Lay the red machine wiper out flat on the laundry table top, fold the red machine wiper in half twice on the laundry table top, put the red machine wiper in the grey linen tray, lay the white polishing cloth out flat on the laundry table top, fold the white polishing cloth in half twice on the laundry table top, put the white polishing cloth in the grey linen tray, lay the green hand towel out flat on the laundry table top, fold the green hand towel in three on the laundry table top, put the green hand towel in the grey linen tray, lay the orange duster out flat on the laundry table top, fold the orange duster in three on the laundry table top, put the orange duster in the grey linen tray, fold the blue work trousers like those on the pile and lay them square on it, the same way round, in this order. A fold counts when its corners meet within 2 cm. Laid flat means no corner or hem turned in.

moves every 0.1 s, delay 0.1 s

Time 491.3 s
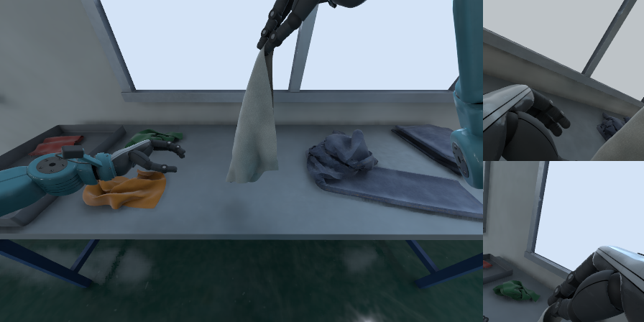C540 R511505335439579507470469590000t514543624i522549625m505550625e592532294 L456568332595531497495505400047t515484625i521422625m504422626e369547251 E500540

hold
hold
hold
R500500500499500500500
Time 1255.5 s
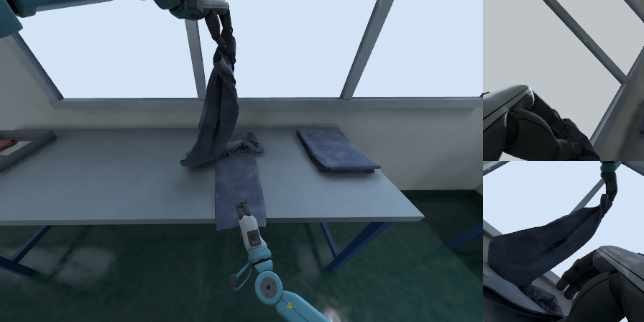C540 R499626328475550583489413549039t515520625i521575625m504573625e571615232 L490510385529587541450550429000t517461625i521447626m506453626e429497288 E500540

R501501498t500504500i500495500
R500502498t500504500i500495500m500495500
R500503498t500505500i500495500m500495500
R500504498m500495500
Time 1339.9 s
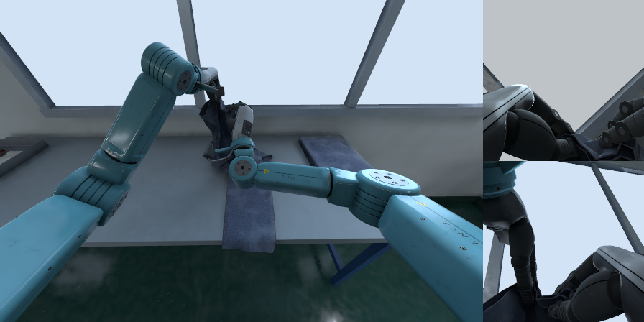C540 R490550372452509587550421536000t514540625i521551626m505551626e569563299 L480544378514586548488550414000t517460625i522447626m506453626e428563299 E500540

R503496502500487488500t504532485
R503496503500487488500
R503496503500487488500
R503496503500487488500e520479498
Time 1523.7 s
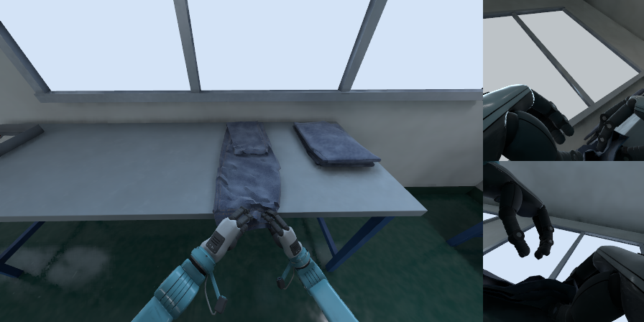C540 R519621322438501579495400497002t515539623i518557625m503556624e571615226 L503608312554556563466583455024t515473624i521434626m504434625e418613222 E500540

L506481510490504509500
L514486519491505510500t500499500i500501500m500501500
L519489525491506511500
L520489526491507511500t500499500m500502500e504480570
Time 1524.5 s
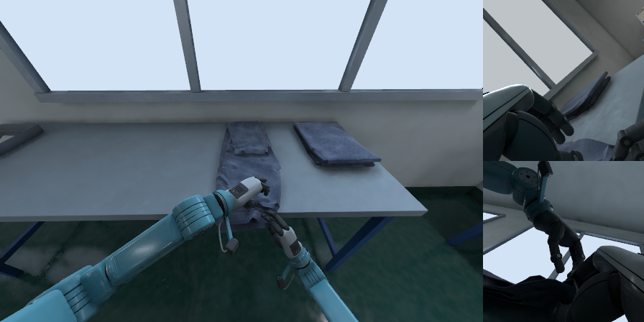C540 R519620322438501579495400497002t515539623i518557625m503556624e571615226 L516599328540584536437554444021t515472624i521435625m504435625e420599270 E500540

L527511522494506507500
L529512522494506507500
L529512523495506507500
L527512522495505507500
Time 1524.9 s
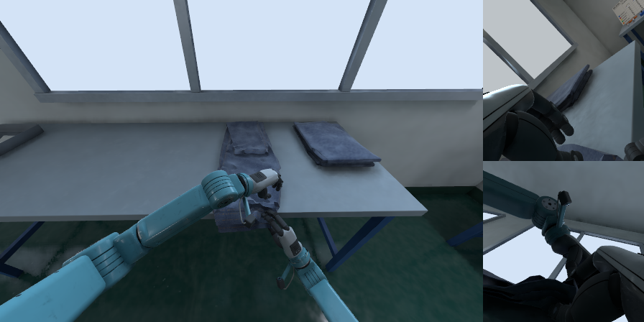C540 R519621322438501579495400497002t515539623i518557625m503556624e571615226 L526603336534590526428543445021t515472624i521435625m504435625e428593279 E500540

L520515515496503505500
L512518508
L505513503
L501505501501500499500
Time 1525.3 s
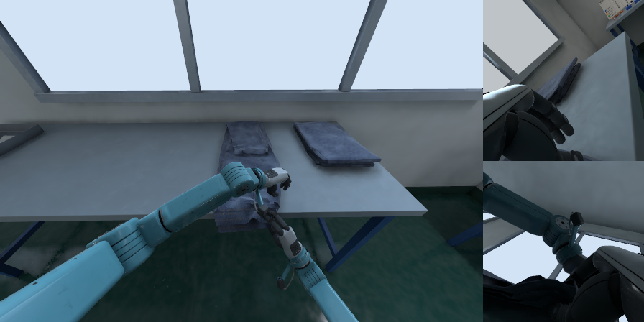C540 R519621322438501579495400497002t515539623i518557625m503556624e571615226 L534610341530593521424537446021t515471624i521435625m504435625e438588285 E500540

hold
hold
hold
L503507501
L506513502
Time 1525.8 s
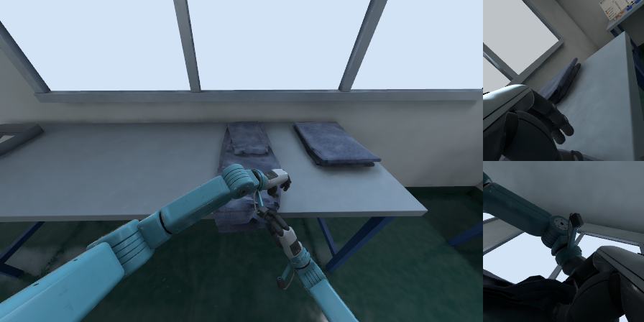C540 R519621322438501579495400497002t515539623i518557625m503556624e571615226 L534610342531593522424538447021t515471624i521435625m504435625e439588284 E500540

L505514502
Ri502480492 L501509501
Rt502518493i502485494m501495498 L499505501
Rt500505499i501495498m501500500
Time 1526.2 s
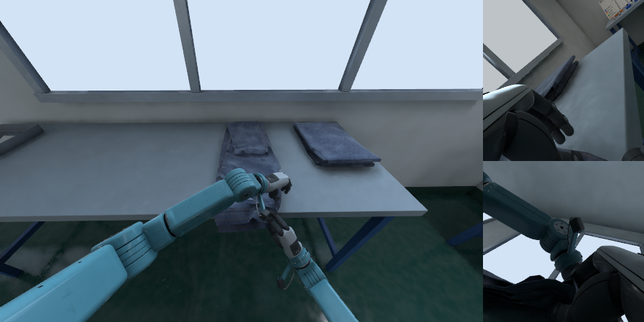C540 R519621322438501579495400497002t516539623i520557625m503556624e571615226 L535615342531593522424537447021t515472624i521435625m504435625e440589284 E500540

R500500500t498492501i499507500m501508501
R500499500t499491501i500508500m500509501
Rt499490501i500507500m500508500 Lt500499500
Ri500503500m500503500
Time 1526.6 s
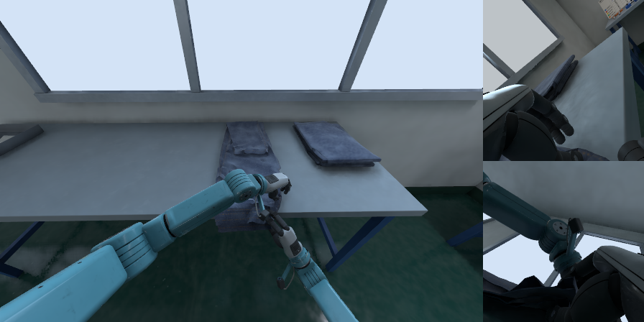C540 R519620322438501579495400497014t515533624i521562625m504562625e571615226 L535615342531593522424537447021t515471624i521435625m504435625e440589284 E500540

Rt500499500m500499500
Ri500499500m500499500 L501500501
Rt500502500m500499500 L502500505
L503500510
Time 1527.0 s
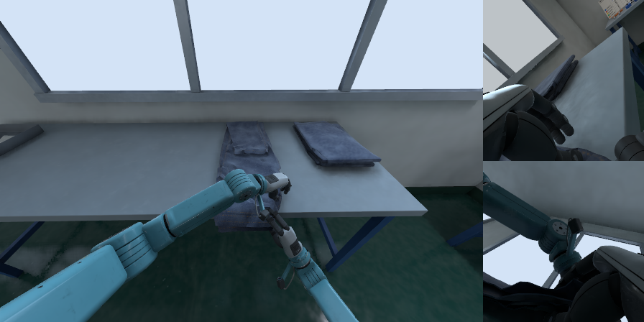C540 R519620322438501579495400497021t515528624i521564625m504564625e572615226 L535615343531593522424537447021t515471624i521435625m504435625e441589284 E500540

L504500513
L504500513
L503500509
hold
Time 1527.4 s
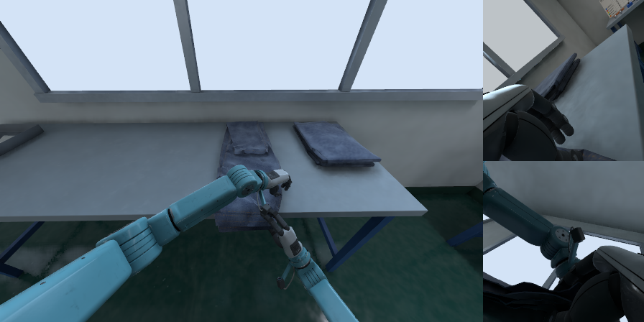C540 R519620322438501579495400497020t515529625i521564625m504564625e571615226 L537615348531593522424537447020t515471624i521435625m504435625e444586286 E500540

L500500500
hold
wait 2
L500501500
L500502501
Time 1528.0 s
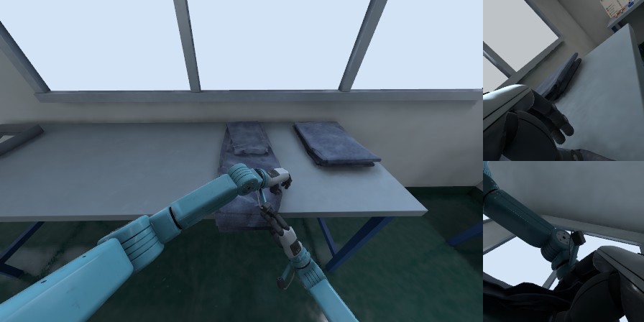C540 R519620322438501579495400497020t515529625i521564625m504564625e572615226 L537615348531593522424538447020t515471624i521435625m504435625e444586286 E500540

L497501503
L495500504t500501500
L492500505
L492499505
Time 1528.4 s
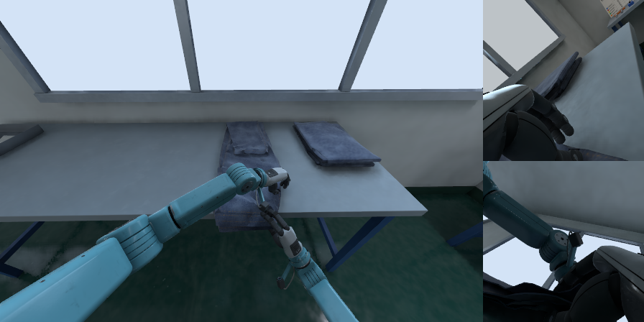C540 R519620322438501579495400497020t515529625i521564625m504564625e571615226 L535616349531593522424537447020t516471624i521435625m504435625e442586286 E500540

L494499503
L498500501
hold
Lt499501500
hold
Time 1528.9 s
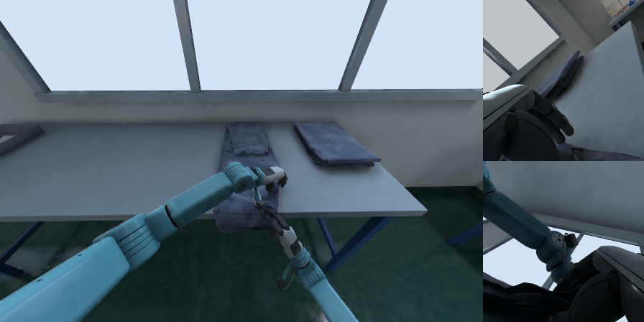C540 R519620322438501579495400497020t515529625i521564625m504564625e572615226 L534615350531593522424538447021t515471624i521435625m504435625e441586287 E500540

Rt500506500i500495500m500495500
R500500501
Rt500506500i500495500m500495500
Rt500502500i500498500m500499500
Rt501511496i500493497m500496498
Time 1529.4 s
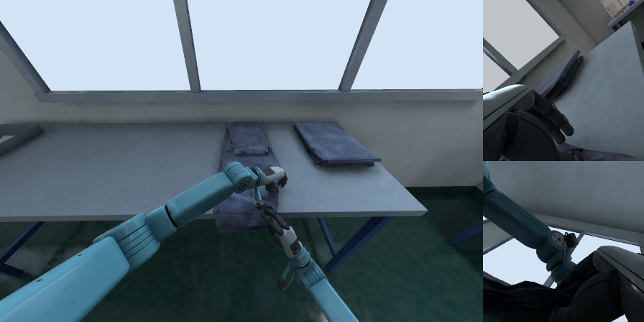C540 R519620322438501579495400497010t515535625i521559626m504559626e571615226 L534615350531593522424538447021t515471624i521435625m504435625e441586287 E500540

Rt502521492i499486495m500492497
Rt503527488i499483493m501490496 Lt499500501
Ri499483493
hold
Rm500491496 Lt499500500
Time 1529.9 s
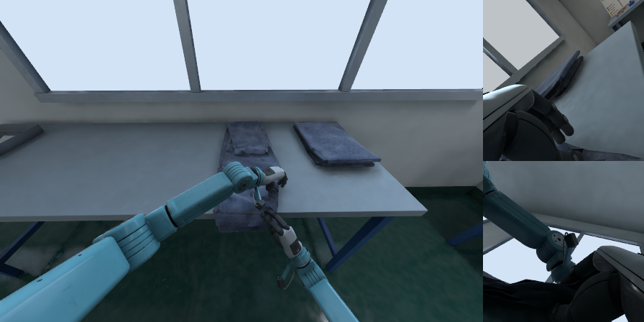C540 R519620322438501579495400497003t516539624i522556625m505558625e571615226 L534615350531593522424538447021t515471625i521435625m504435625e441586287 E500540

hold
R500501500t502526489i497483493
hold
Rt502526488 Lt499501499
Ri500482492m500490496
L500498500
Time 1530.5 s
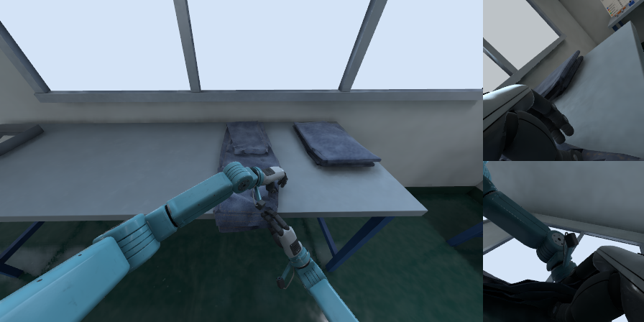C540 R519620322438501579495400497003t515539624i519557625m504558625e571615226 L534615350531593522424537447021t515471624i521435625m504435625e441586287 E500540

L499489498
Ri501481492 L495479494t500501500i500499500m500499500
L486477485502498497500
Rm501490495 L476478476504495494500t501501500i500498500m500498500
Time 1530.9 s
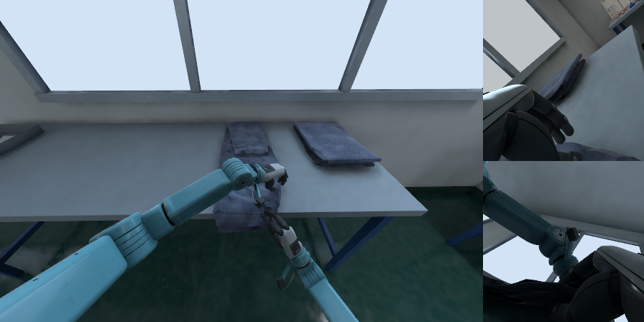C540 R519620322438501579495400497000t516540623i527554625m503556625e571615226 L531608347532592523425539446022t514472624i521435625m504435625e437586286 E500540

Rt502526488i493485493 L470481472506494493500i500499500
L471481472506495493500t501501500i500498500m500498500
L472482472506495493500i500499500m500499500
Ri496484493 L473484471506495492500t500503500i500497500m500497500
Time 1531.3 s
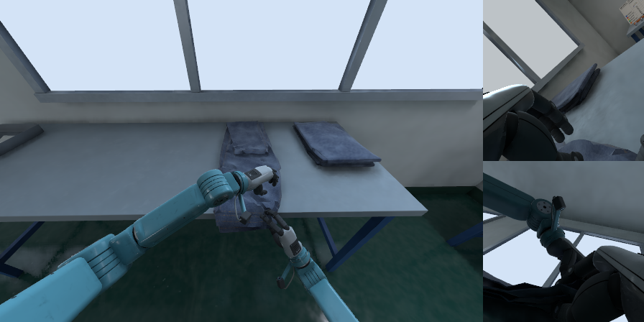C540 R519620322438501579495400497000t513541623i523554625m503556625e571615226 L519600336539586534435551445025t515473624i521433625m504433625e423595276 E500540

L476493471507495491500t500503500
Ri498483492 L479502471508496489500t500503500i500497500
L480508470509497489500t500504500i500496500m500497500
L479508469509497489500i500497500
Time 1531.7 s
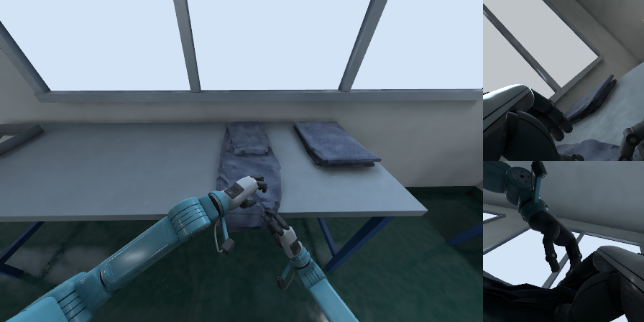C540 R519620322438501579495400497000t512541623i521555625m503556625e571615226 L511598325547576544445565447031t515476624i521430625m504430625e416602263 E500540

L479508469509497489500t500505500i500496500m500495500
L481509470509498489500t500503500i500498500m500497500
L486518476509499489500t500506500i500494500m500494500
L490528482510500489500t500502500i500498500m500498500
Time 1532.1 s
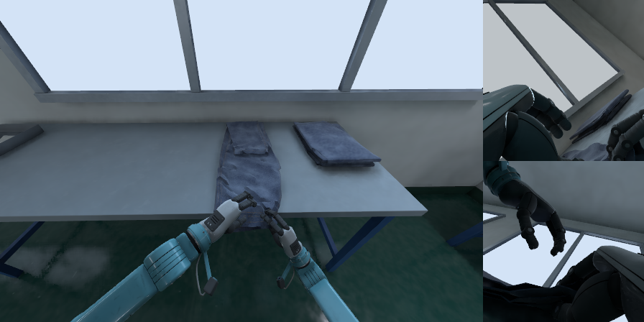C540 R519620322438501579495400497000t513541623i522555625m503556625e572615226 L503601313557561555458579455040t515481624i521426625m504426625e409609238 E500540

L492535485510501490500t500507500i500493500m500493500
L493535486509501491500t500506500i500494500m500494500
L496523491506500494500
L499508496t500503500
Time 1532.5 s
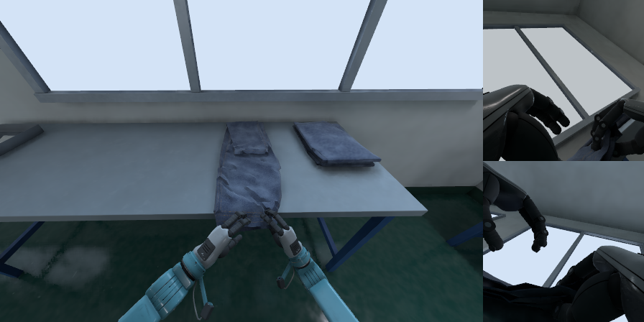C540 R519620322438501579495400497000t513541623i522555625m503556625e572615226 L500614307564545562470589466054t515487624i521418625m504418626e412611219 E500540

hold
hold
hold
hold
R500499495
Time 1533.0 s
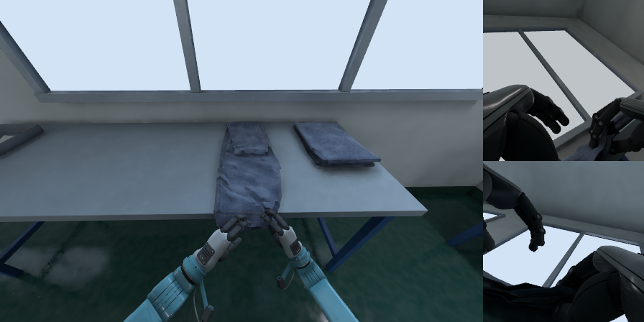C540 R519620322438501579495400497000t513541623i522555625m503556625e571615226 L500615307565544562471590467057t515489624i521417625m504417625e413611217 E500540

R500498490
R500498486e508498489
R500498486e510497490
R500499490
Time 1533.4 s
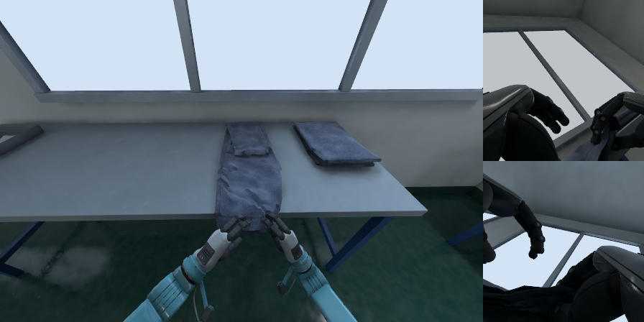C540 R519620318439501579495400498000t513541623i522555625m503556625e573615223 L500615307565544562471590467057t515489624i521417625m504417625e413611217 E500540

hold
hold
hold
L500500500
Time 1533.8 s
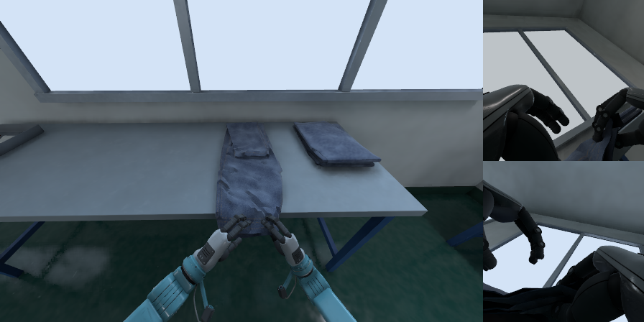C540 R519620316438501579495400497000t513541623i522555625m503556625e574615221 L500615307565544562471590467057t515489624i521417625m504417625e413611217 E500540

hold
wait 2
R500498500t505522490i498485493m501492496
R500496500t504511496i498492497m501496498
R500496501t503494501i498506500m501506500
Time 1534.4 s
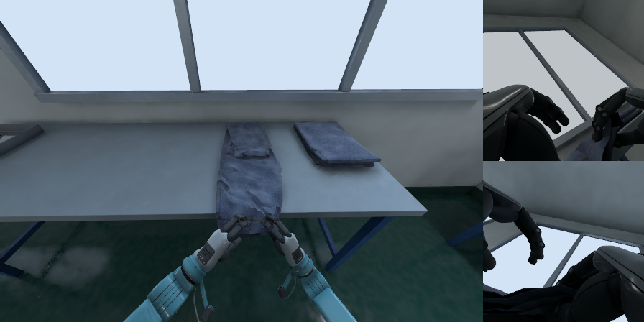C540 R519619317438501579495400497000t513541623i523555625m503556625e574615222 L500615307565544562471590467057t515489624i521417625m504417625e413611217 E500540

R500496503500499500500t502483501i499515500m501513500
R501497504498494499500t503482501i499516500m501514500
R502498505496489497500t501484500
R502499506495487497500t501490499i500503500m500503500
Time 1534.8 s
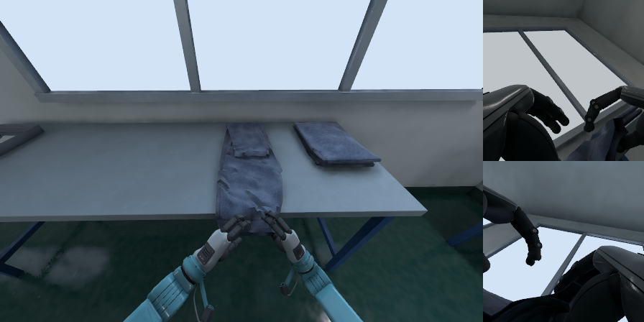C540 R519618318432504573493400500034t515522624i521571625m504571625e579614224 L500615307565544562471590467057t515489624i521417625m504417625e413611217 E500540

R502499507495486497500i500499500
R501499507495486497500t500499500m500499500
R500500507495486497500t500501500
R500500507495486497500t500503501
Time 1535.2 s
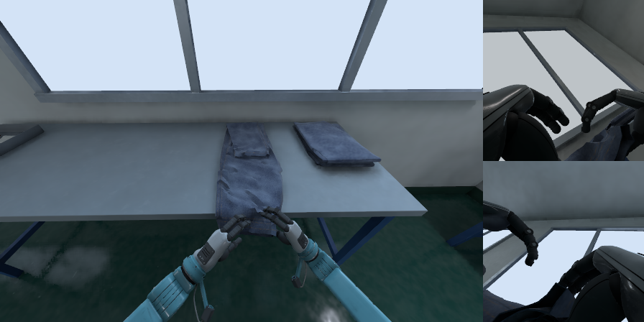C540 R519618320419512558488401505038t516517624i521570625m504570625e587611234 L500615307565544562471590467057t515489624i521417625m504417625e413611217 E500540

R501499507495485496500t500504500
R501499507495485496500t499505500
R501499506495487497500t499505500
R500499504497492498500t499505500
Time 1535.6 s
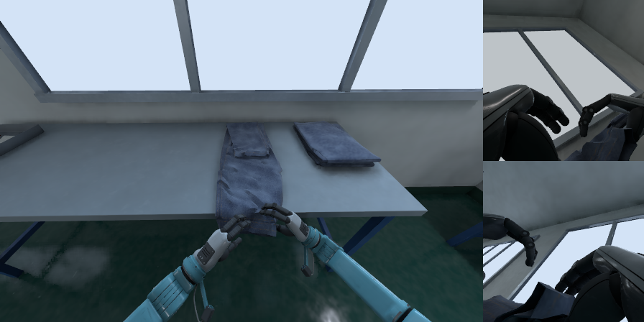C540 R519618322410520539482402509034t515522624i521570625m504570625e593606244 L500615307565544562471590467057t515489624i521417625m504417625e413611217 E500540

hold
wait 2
Rt500501500
Rt501501501
L503502497502498499500t500499500i500501500m500501500
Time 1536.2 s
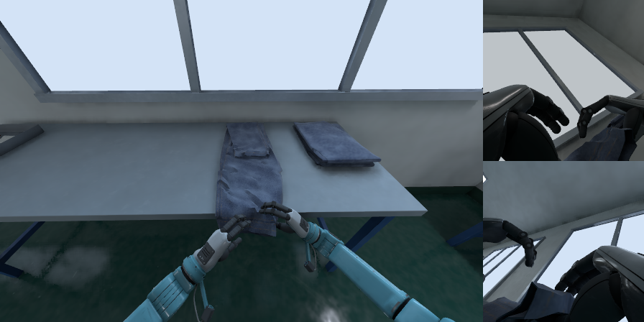C540 R519618322409521536481402509031t515524624i521570625m504570625e593606246 L500615307565544562471590467057t515489624i521417625m504417625e413611217 E500540

L509506492506493496500
L513510488508488495500t500497500
L513511487508487494500t500499500i500501500m500501500
L513511487508487494500t500497500i500502500
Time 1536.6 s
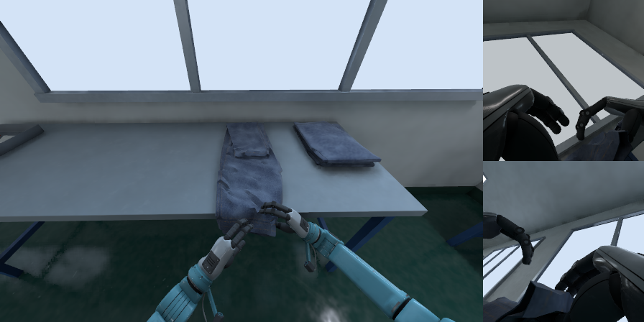C540 R519618322409521536481402509031t515524625i521570625m504570625e593606246 L503617304561537571478593471055t515488624i521418625m504418626e425613208 E500540

Rt500500499 L515512487509487495500t501494500i500504500m500503500
L513509489507490496500t500499500i500501500m500501500e532496489
L506504494503495498500e502501503
L501501499t500503500e482505511
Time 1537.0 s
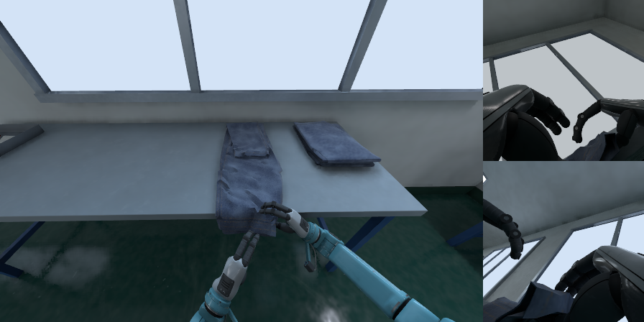C540 R519618322409521536481402509031t515524624i521570625m504570625e593606246 L508621299549522584490597480049t515485624i521421625m504420626e443612200 E500540

Le476505516
Le476505517
Le477504519
Le478503520
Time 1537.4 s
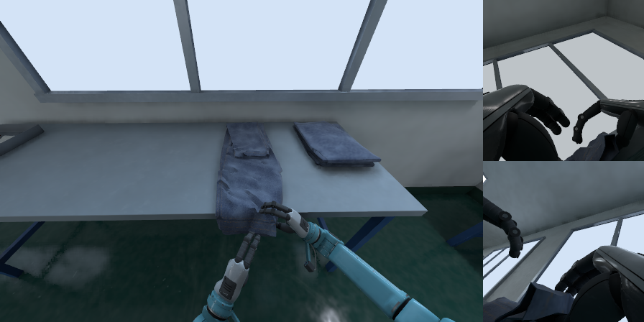C540 R519618322409521536481402509031t515524624i521570625m504570625e593606246 L508621299548523585490597480052t515487624i521420625m504420626e435613205 E500540

Rt499500500 Le479502522
Le479501524
L500500500e480500526
L502501500501499499500t500499500m500501500e487501526
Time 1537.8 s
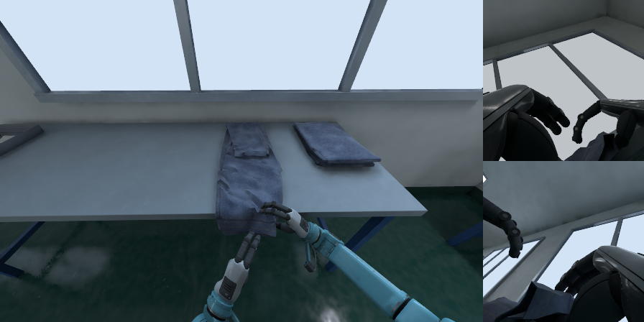C540 R519618322409521536481402509032t515524624i521570625m504570625e593606246 L508621299548523585490597480052t515487624i521420625m504420626e426614214 E500540

Rt501500500 L509505501505497498500e507503521
L517507503509495497500t500498500i500501500e526506515
L521506503511494496500t500499500e536506514
L522507502510494496500t500499500m500501500
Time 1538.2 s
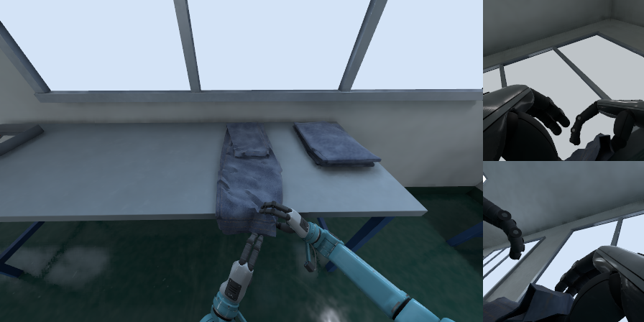C540 R519618322409521536481402509032t515523624i521570625m504570625e593606246 L512622300545515588493599486051t515486624i521420625m504420626e428615223 E500540

L521507502510494496500t500495500i500503500m500502500
L519506504509495497500t500499500i500501500m500501500
L513503511505497498500i500501500
L507500518t500501500m500501500
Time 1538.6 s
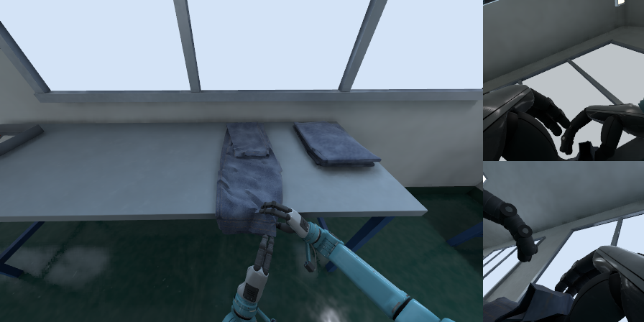C540 R519618322409521537481402509032t515523624i521570625m504570625e593606246 L520624301538499592499600501046t515483624i521422625m504422626e444616229 E500540

R500500500t500501500 L505499521i500501500e507497519
L505500519e504497520
L503500511e502498513
hold
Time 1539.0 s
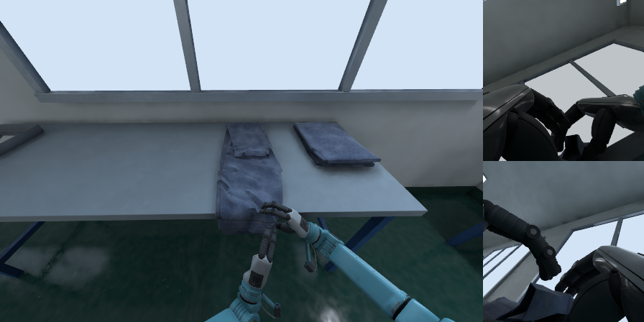C540 R519618322409521536481402509032t515523624i521570625m504570625e593606246 L523624310537498593500600502046t515484624i521423625m504423626e449615238 E500540

R500500500 L499500500
hold
hold
hold
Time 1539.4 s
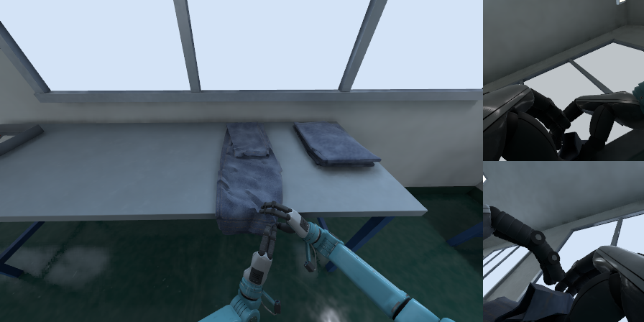C540 R519618322409521536481402509032t515524624i521570625m504570625e593606246 L523624310537498593500600502046t515484624i521423625m504423626e449615238 E500540

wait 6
L500497501t500497500i500504500m500504500
Rt500501500 L499495502t500493500i500508500m500505500
L499494501t500490500i500505500m500505500
L499493499t500489500i500507500m500507500
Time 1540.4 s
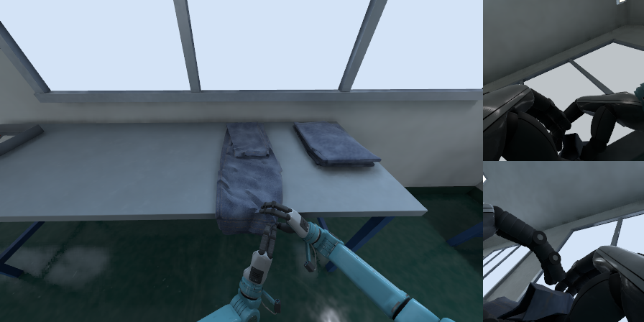C540 R519618322409521536481402509032t515524624i521570625m504570625e593606246 L523623311537498593500600502037t515480624i521428626m504427626e448615237 E500540

L500493497t500490500i500505500m500511500
L500495497t500497500i500506500m500506500
L500498498t500497500i500506500m500506500
L499500498t500497500i500506500m500506500
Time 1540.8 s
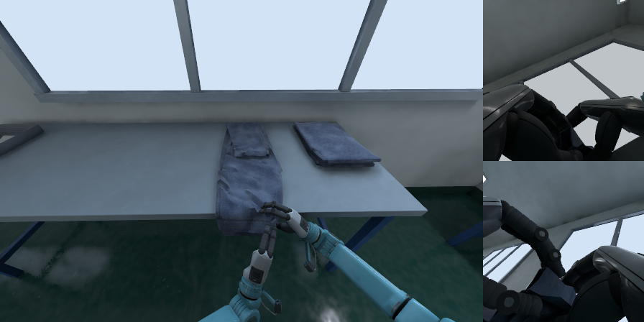C540 R519618322409521536481402509031t515524624i521570625m504570625e593606246 L522621310537498593500600502020t515471624i521435626m504436626e447615236 E500540

Rt500499500 Li500506500
Lt500496500i500506500m500506500
Lt500495500i500507500m500506500
Lt500495500i500507500m500506500
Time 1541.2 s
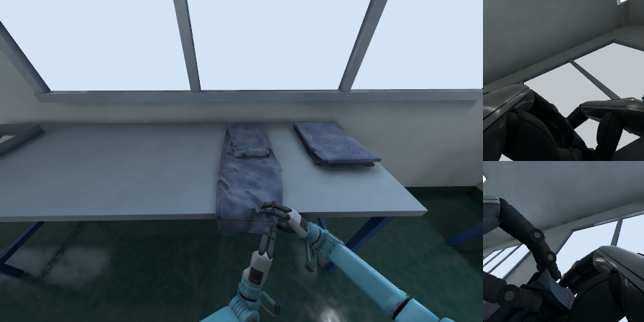C540 R519618322409521536481402509032t515523624i521570625m504570625e593606246 L522621309537498593500600502010t515467625i521442626m504443626e446615236 E500540

Rt500501500 Lt500494500i500508499m500506499
Lt500494499i500508498m500506499
Lt500493499i500507498m500506499
Lt501492498i499506498m500503499
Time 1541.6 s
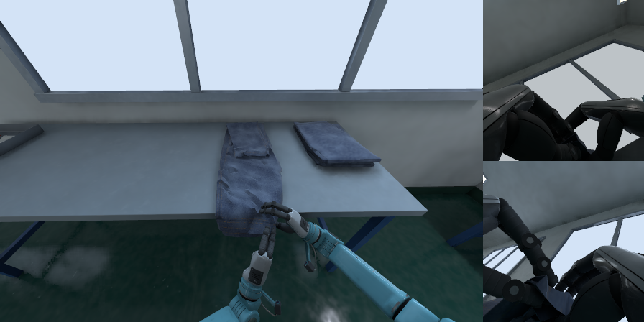C540 R519618322409521536481402509032t515523624i521570625m504570625e593606246 L522621309537498593500600502001t515464625i522448626m504449626e446615236 E500540

Lt502480493i498513495m501506496
Lt503470487i497520491m501510494
L500497502t504468486i497522490m501511494
L499493504
L497491506
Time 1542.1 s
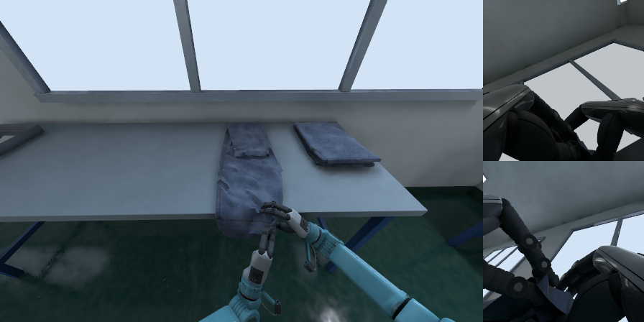C540 R519618322409521536481402509032t515524624i521570625m504570625e593606246 L522620310537498593500600502000t515463625i522449626m503451625e446615236 E500540

L495493507
L495497509i497522490
L496500510
L497502508
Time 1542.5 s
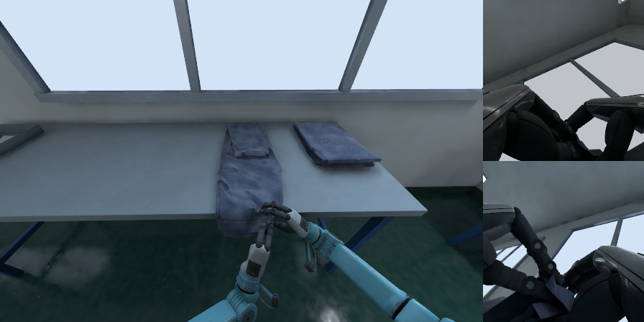C540 R519618322409521536481402509032t515524624i521570625m504570625e593606246 L521618313537498593500600502000t515464625i522449626m502452625e444615237 E500540

L498501504
hold
hold
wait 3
R501502500t500505500i500496500m500496500
